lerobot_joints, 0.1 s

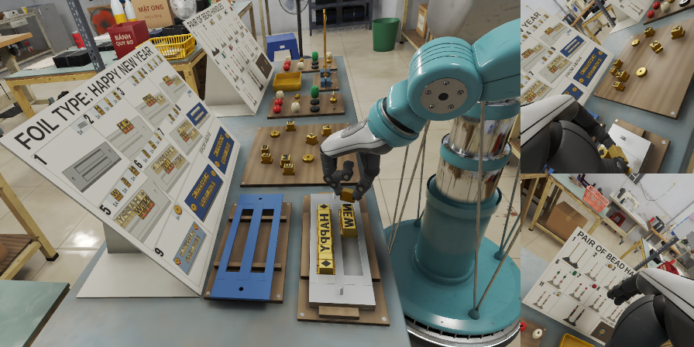R joints 41 8 -35 118 8 -114 38, 464 -89 320, 0 0 -100, 100 0 0, 96, tips 15 -12 123, 21 106 124, 4 106 125. L joints -44 37 16 113 -131 34 164, 237 405 48, 0 0 -100, -98 18 0, 6, tips 16 -32 124, 16 -61 125, 7 -45 64. Torso joints 427. Base. Camera 170 821 379, 38 -73 -56, -92 -38 -13
{"right_j1.pos": 41.3, "right_j2.pos": 7.9, "right_j3.pos": -34.9, "right_j4.pos": 117.7, "right_j5.pos": 8.0, "right_j6.pos": -114.1, "right_j7.pos": 38.3, "right_grip.pos": 100, "right_thumb_x.pos": 15.0, "right_thumb_y.pos": -11.9, "right_thumb_z.pos": 123.1, "right_index_x.pos": 21.2, "right_index_y.pos": 105.6, "right_index_z.pos": 124.3, "right_middle_x.pos": 4.0, "right_middle_y.pos": 106.2, "right_middle_z.pos": 125.3, "left_j1.pos": -44.5, "left_j2.pos": 36.6, "left_j3.pos": 16.3, "left_j4.pos": 112.7, "left_j5.pos": -130.8, "left_j6.pos": 34.0, "left_j7.pos": 164.2, "left_grip.pos": 6, "left_thumb_x.pos": 16.3, "left_thumb_y.pos": -31.9, "left_thumb_z.pos": 124.0, "left_index_x.pos": 15.7, "left_index_y.pos": -60.6, "left_index_z.pos": 125.3, "left_middle_x.pos": 6.8, "left_middle_y.pos": -44.6, "left_middle_z.pos": 64.1, "t1.pos": 427.0, "forward.pos": 0.0, "left.pos": 0.0, "turn_left.pos": 0.0}

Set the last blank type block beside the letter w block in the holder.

{"right_j1.pos": 41.5, "right_j2.pos": 7.9, "right_j3.pos": -34.9, "right_j4.pos": 117.8, "right_j5.pos": 8.1, "right_j6.pos": -114.3, "right_j7.pos": 38.3, "right_grip.pos": 100, "right_thumb_x.pos": 15.0, "right_thumb_y.pos": -11.9, "right_thumb_z.pos": 123.1, "right_index_x.pos": 21.2, "right_index_y.pos": 105.6, "right_index_z.pos": 124.3, "right_middle_x.pos": 4.0, "right_middle_y.pos": 106.1, "right_middle_z.pos": 125.3, "left_j1.pos": -43.9, "left_j2.pos": 33.1, "left_j3.pos": 19.1, "left_j4.pos": 113.0, "left_j5.pos": -131.5, "left_j6.pos": 36.3, "left_j7.pos": 163.8, "left_grip.pos": 0, "left_thumb_x.pos": 17.1, "left_thumb_y.pos": -37.8, "left_thumb_z.pos": 122.8, "left_index_x.pos": 16.5, "left_index_y.pos": -54.6, "left_index_z.pos": 123.6, "left_middle_x.pos": 6.8, "left_middle_y.pos": -44.6, "left_middle_z.pos": 64.0, "t1.pos": 425.9, "forward.pos": -0.2, "left.pos": -0.1, "turn_left.pos": 0.0}
